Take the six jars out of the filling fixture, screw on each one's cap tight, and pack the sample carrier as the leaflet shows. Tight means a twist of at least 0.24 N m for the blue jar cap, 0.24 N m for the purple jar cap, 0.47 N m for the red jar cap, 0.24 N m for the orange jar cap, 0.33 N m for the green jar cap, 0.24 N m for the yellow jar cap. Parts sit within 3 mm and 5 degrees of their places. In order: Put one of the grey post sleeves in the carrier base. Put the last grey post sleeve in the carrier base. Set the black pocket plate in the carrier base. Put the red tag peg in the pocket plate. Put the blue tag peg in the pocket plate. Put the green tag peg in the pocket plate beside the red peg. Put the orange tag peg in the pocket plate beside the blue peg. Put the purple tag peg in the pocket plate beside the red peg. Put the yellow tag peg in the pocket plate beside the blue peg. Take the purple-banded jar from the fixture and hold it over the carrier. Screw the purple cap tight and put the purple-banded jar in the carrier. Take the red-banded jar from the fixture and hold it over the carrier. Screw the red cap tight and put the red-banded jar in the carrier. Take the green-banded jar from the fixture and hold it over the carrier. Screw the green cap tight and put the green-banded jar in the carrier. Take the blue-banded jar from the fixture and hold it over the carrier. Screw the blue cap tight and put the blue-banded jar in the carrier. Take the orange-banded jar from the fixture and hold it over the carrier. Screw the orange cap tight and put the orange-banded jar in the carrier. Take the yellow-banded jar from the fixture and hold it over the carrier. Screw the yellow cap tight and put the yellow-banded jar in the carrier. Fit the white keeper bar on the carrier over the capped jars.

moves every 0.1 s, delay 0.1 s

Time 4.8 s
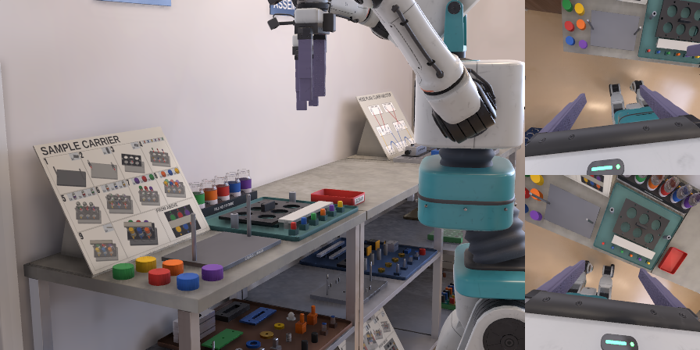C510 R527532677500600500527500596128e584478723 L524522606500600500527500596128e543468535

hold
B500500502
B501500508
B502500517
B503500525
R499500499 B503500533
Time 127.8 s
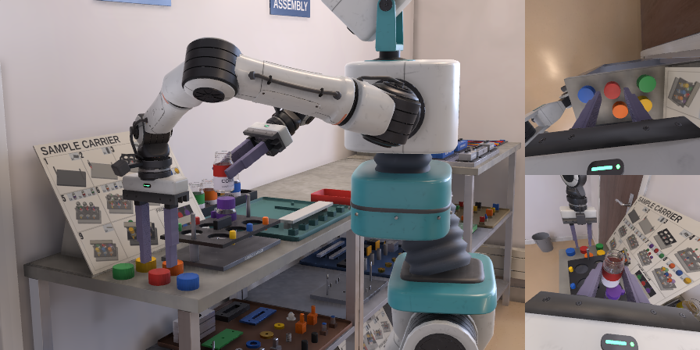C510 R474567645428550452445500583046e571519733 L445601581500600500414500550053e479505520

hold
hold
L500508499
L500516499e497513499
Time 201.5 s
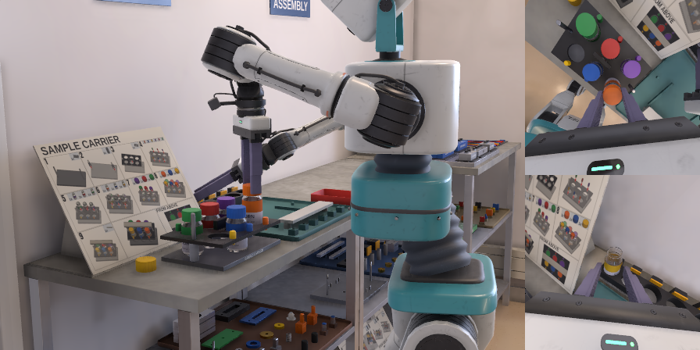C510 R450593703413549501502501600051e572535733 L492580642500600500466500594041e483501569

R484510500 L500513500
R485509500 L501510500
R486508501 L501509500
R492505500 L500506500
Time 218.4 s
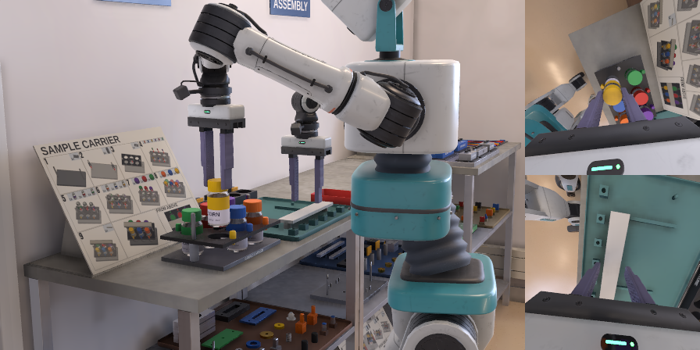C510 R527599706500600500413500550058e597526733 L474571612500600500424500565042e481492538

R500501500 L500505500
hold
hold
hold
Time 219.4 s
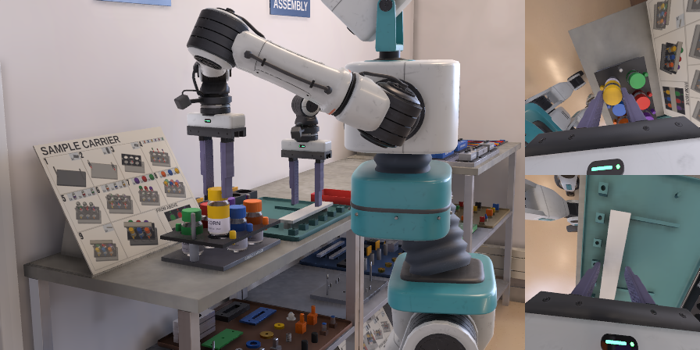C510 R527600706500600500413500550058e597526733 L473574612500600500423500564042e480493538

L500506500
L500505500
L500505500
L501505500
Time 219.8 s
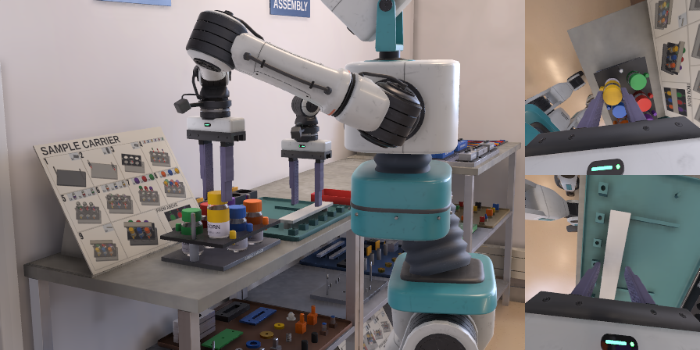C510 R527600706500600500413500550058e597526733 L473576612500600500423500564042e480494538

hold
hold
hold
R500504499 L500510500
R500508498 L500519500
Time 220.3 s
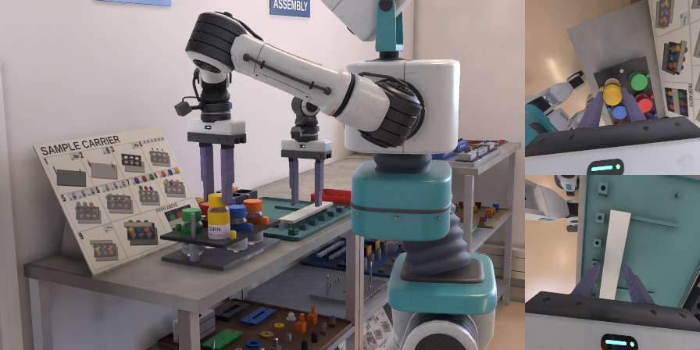C510 R527600706500600500413500550058e597526733 L474577612500600500423500564042e480494538

R500510499 L500519500
R500510500 L500513500
R500509500499500501500 L500510500
R500508500 L500509500
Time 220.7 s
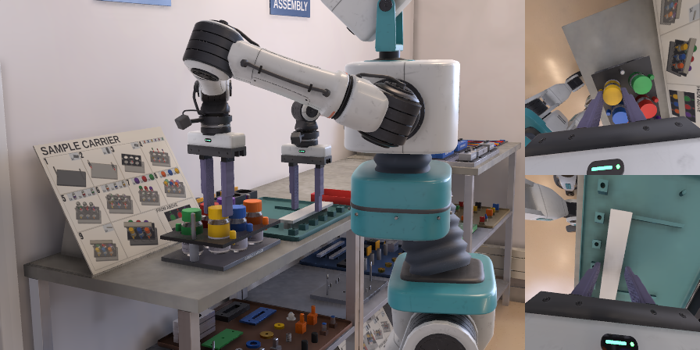C510 R527604705500600500413500550058e596526733 L474585612500600500423500564042e478498539

R501505500
L500502500
hold
hold
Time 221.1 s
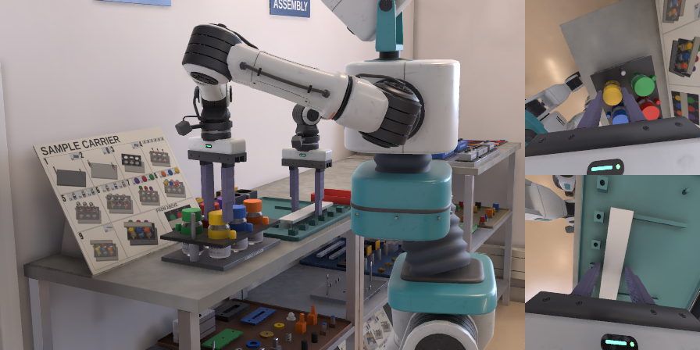C510 R527606706500600500413500550058e597526733 L474587612500600500423500564042e478499540

R500500500500500500460 L500500500500500500512
R500500500500500500460
R500500500500500500460
R499500500500500500460
R500501500500500500490
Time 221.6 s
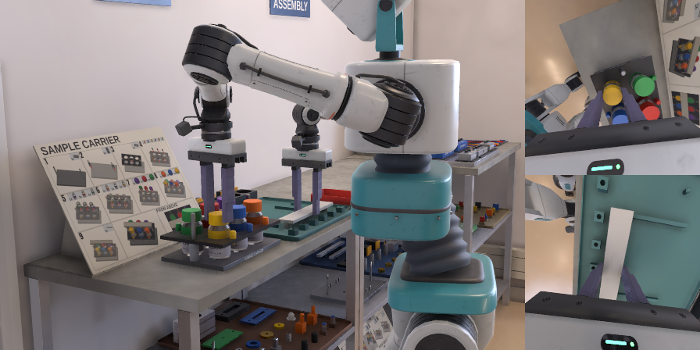C510 R527606705500600500413500550044e597526733 L474587612500600500423500564042e478499540

R500501500500500500490
R499498500500500500490 L499498500e502496500
R498486498 L499491500e503493499
R496471494 L499482499e503491496
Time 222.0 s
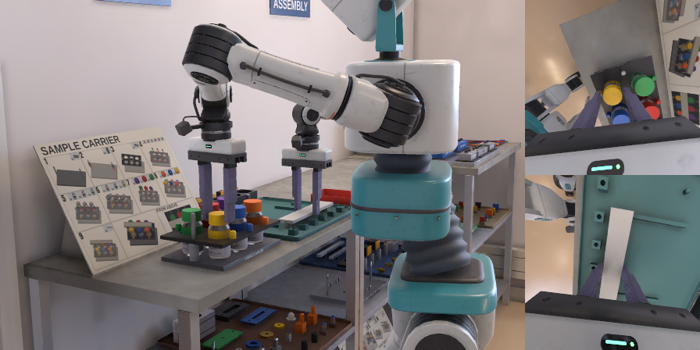C510 R527606705500600500413500550043e597526733 L474587612500600500423500564054e478498540

R489464484 L496476493e504490490
R481462475e468487503 L491476485e505491483
R477463469 L486482477e504495476
R477464467 L482489471e503499472
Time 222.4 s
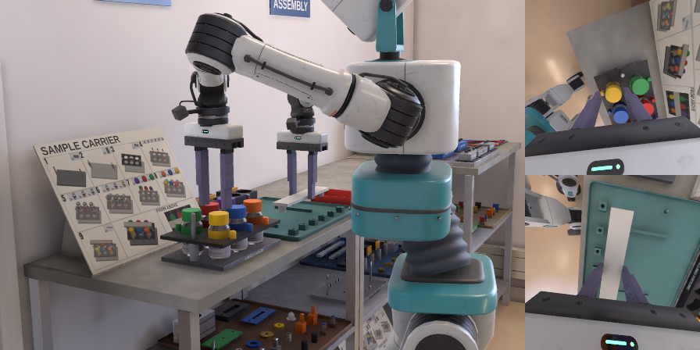C510 R523592699500600500413500550043e590523734 L472578609500600500423500564054e480495535

R477467465 L480492469e504501472
R474469465 L480493468e505501473
R472477462 L481493468
R471486459 L481493468
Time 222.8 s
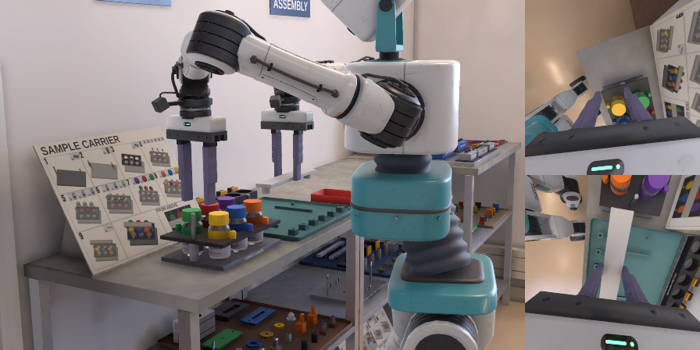C510 R511576682500600500413500550043e564512731 L462573594500600500423500564054e482495520

R470493457 L480492469
R469497457500501501500 L480492469
R468499457 L481492469
R469499456 L481493468e508501482
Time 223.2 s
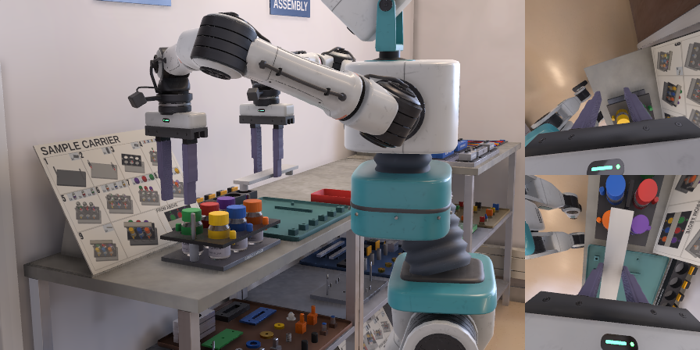C510 R498573664500600501414500551043e542507720 L454570580500600500423500564054e485497510

R469498456 L480493469
R469498457 L481492469
R468499457e466496462 L482492471
R470500459e470496461 L484494474
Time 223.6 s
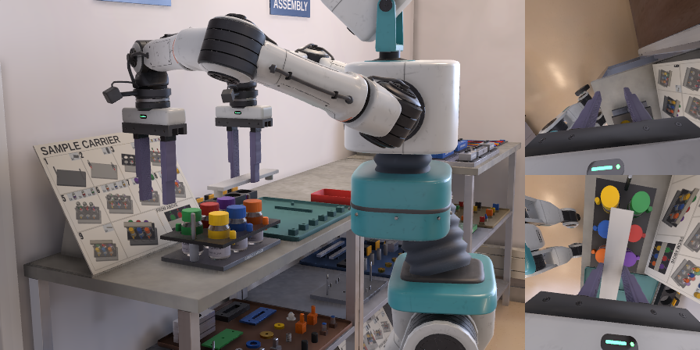C510 R484573644500600501414500551043e525506703 L446566566500600500423500564054e488498504

R476504468e478500469 L488496480
R483509478e486504479 L492497487
R491509490e493504490 L496498494
R497506498
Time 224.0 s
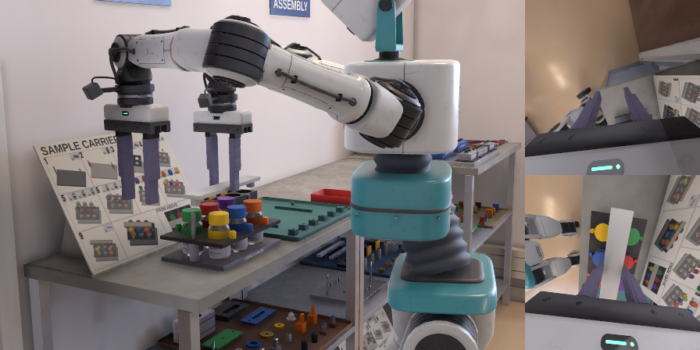C510 R475575631500600500414500551043e518506693 L441564559500600500423500564054e489499501

hold
hold
hold
hold
hold
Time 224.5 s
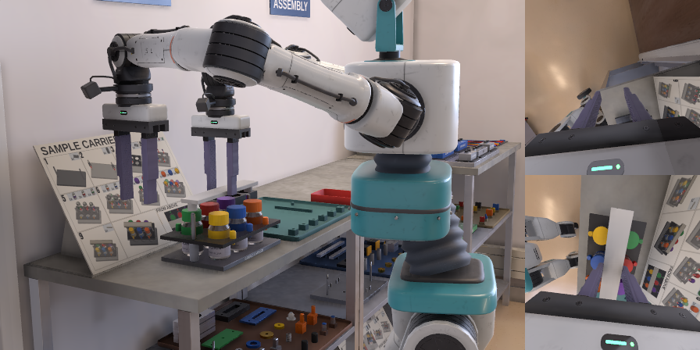C510 R475576632499600500414499551043e518507693 L441564559500600500423500564054e489499501

hold
R500500500500499500500
R500502500
R501504500
R501505500
R500505500
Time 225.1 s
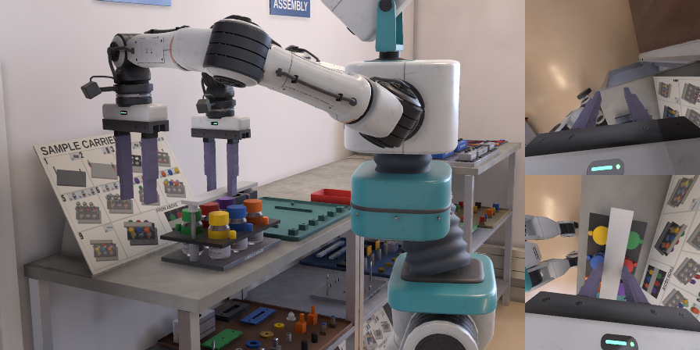C510 R475578632499600500413499550043e518508693 L441564559500600500423500564054e489499501

R500505500
R500506501500500499500
R500506501
hold
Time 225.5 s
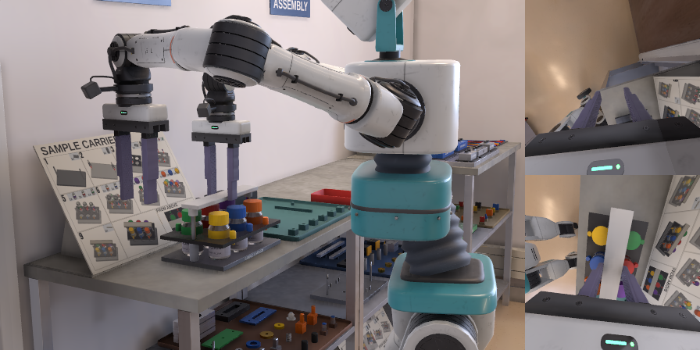C510 R475580631500600500413500550043e518509694 L441564559500600500423500564054e489499501

hold
R500501501
R500503501
R500506501
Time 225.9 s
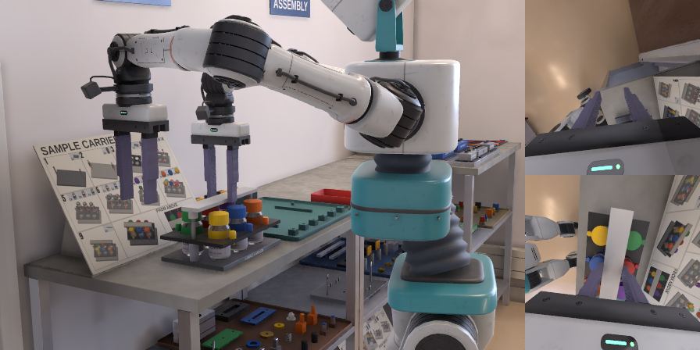C510 R475581631500600500413500550043e517509693 L441564559500600500423500564054e489499501

R500507501
R501508501
R500512501
R500514501
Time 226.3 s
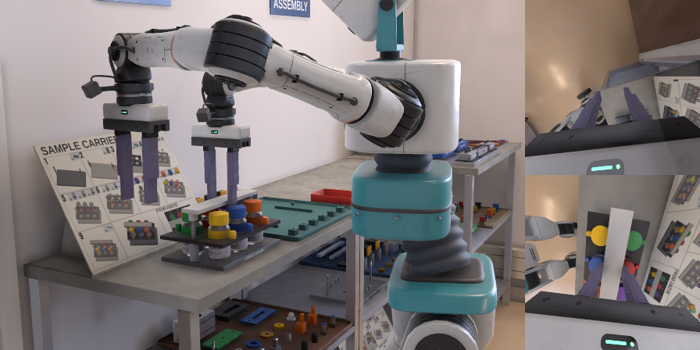C510 R475582631500600500413500550043e517510694 L441564559500600500423500564054e489499501

hold
hold
R500510501
R501506501
R500503501
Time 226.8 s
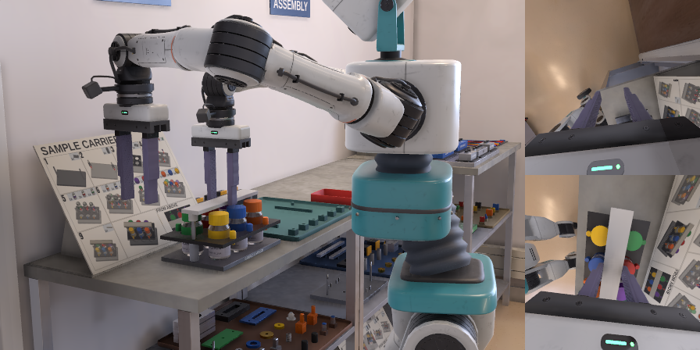C510 R475582631500600500413500550043e517510694 L441564559500600500423500564054e489499501

R500500501
hold
hold
R500500501500499500512
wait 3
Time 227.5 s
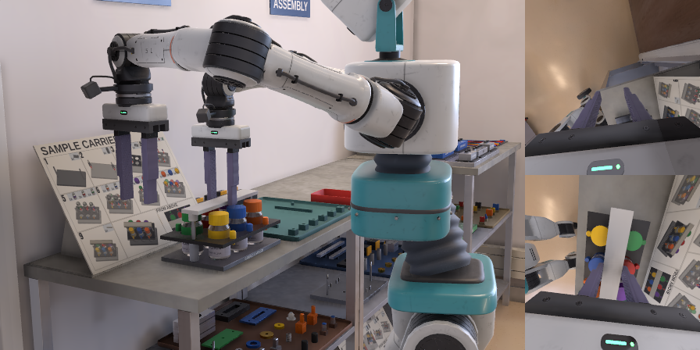C510 R475582631500600500413500550045e517510694 L441564559500600500423500564054e489499501

hold
hold
R501493500
R501481500e502487498
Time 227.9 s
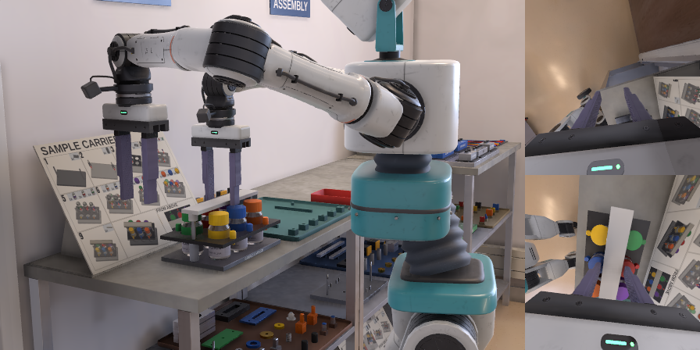C510 R475582632500600500413500549055e517510694 L441564559500600500423500564054e489499501

R505473506
R513471517
R521473527
R525476532
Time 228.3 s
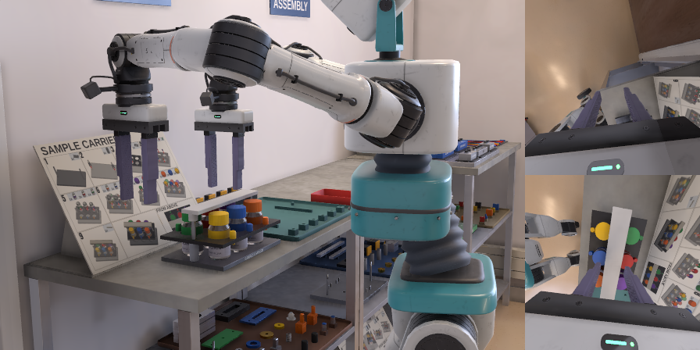C510 R477572635499600500413500549055e521505697 L441564559500600500423500564054e489499501

R526480534
R526481535e530493528
R526481535
R527481534
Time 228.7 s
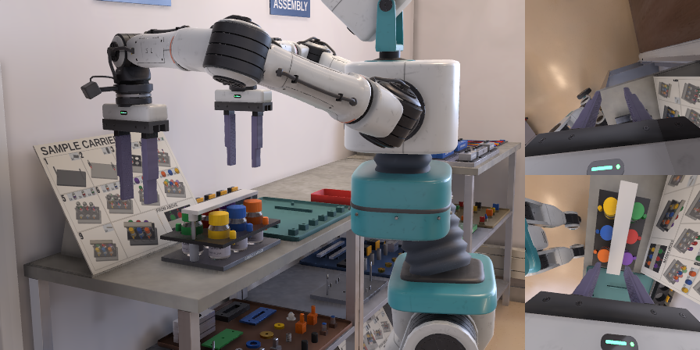C510 R490561652499600499413499549055e537501714 L441564559500600500423500564054e489499501

R523484529
R517488523
R511493514
R505497506
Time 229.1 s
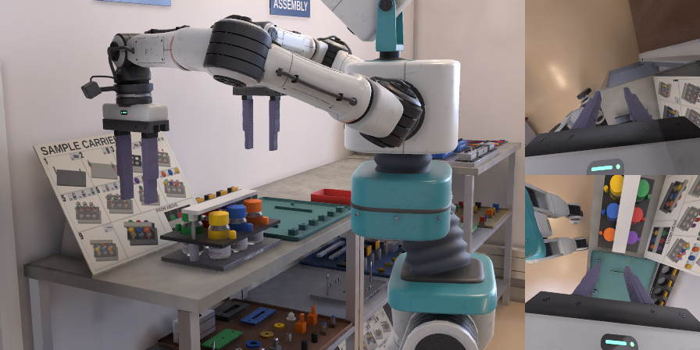C510 R499555663499600499413499549055e547502721 L441564559500600500423500564054e489499501

hold
hold
hold
hold
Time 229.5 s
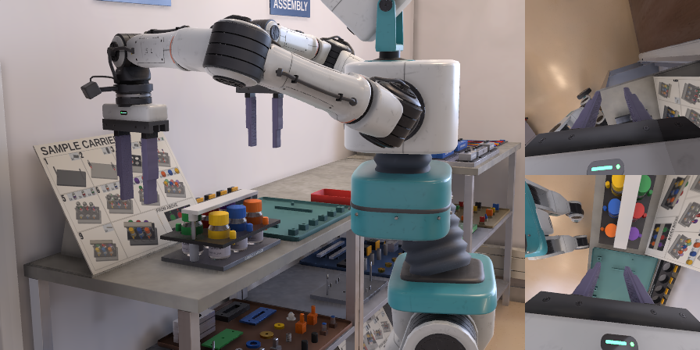C510 R499554664500600500413500549055e547501721 L441564559500600500423500564054e489499501

hold
hold
hold
hold
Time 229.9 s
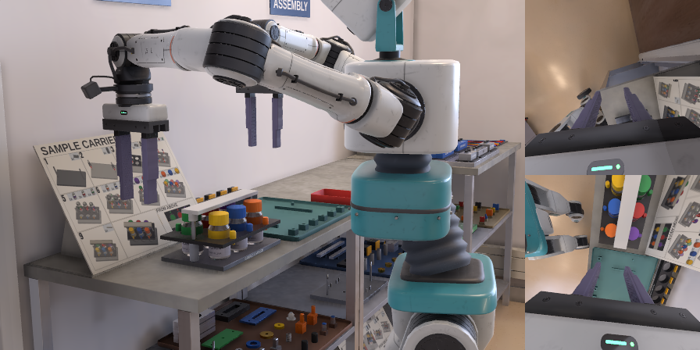C510 R499554664500600500413500549055e547501721 L441564559500600500423500564054e489499501

hold
hold
hold
hold
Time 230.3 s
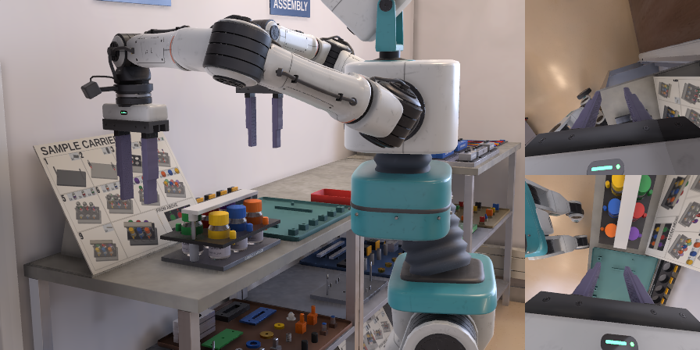C510 R499554664500600500413500549055e547501720 L441564559500600500423500564054e489499501

done
